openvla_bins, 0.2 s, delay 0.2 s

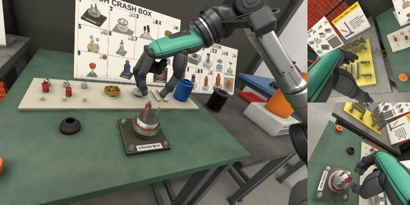R 2 -27 324, -28 81 52, -96 -19 -21, 26, tips 15 26 124, 23 68 125, 7 68 125, -10 40 66, -22 39 60. L -236 -110 18, -27 81 51, 61 56 -56, 96, tips 15 12 123, 21 -106 124, 4 -106 125, -13 -107 122, -28 -104 102. Base. Head -42 14. Camera 269, 27 -81 -51

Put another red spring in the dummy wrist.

112 122 130 127 130 129 70 128 128 128 128 128 128 128 128 128 128 128 128 128 128 128 128 128 128 128 128 128 255 128 128 128 128 128 128 128 128 128 128 128 128 128 128 128 128 128 128 128 128
